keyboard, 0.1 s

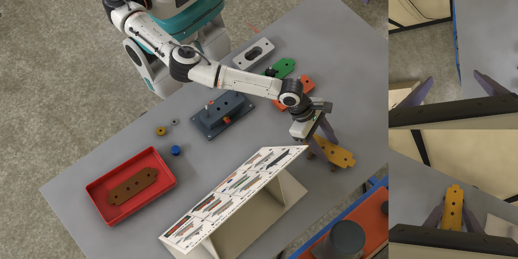R 309 1599 697, 48 82 -31, -54 0 -84, 56. L 511 1504 1215, 0 100 0, -76 0 -65, 128. Base. Camera 2562, -5 90 43, 100 6 0

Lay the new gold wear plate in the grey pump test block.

R> r3 s1 x10
